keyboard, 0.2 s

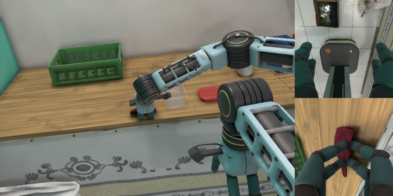R -66 557 826, -13 76 63, 16 65 -75, 0, tips 18 1 128, 19 15 129, -19 11 128, -19 -4 127. L 137 461 361, 0 100 0, -7 0 100, 112, tips 19 66 131, 19 -66 131, -19 -66 131, -19 66 131. Camera 581, -5 52 85, 100 9 0

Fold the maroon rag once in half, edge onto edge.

R> z11 thumb 0 -22 7 index 0 22 10 middle 0 21 9 ring 0 -24 10
